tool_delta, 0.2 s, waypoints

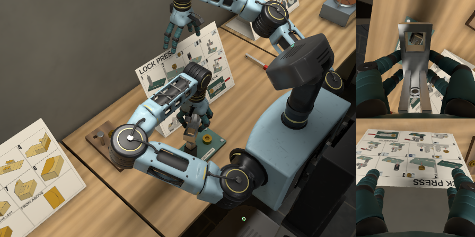R 15 820 1033, 0 100 0, -68 0 -73, 112, tips 19 -66 131, 19 66 131, -19 66 131, -19 -66 131. L 55 958 760, 0 100 0, -95 0 32, 33, tips 19 24 130, 19 -25 131, -19 -25 130, -19 24 130. Base. Camera 1156, 0 78 63, 100 0 0

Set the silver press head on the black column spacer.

R500500500i500500500r500500500 L488492506500500533485t500477491i500536483m500536483r500465483 B500500500
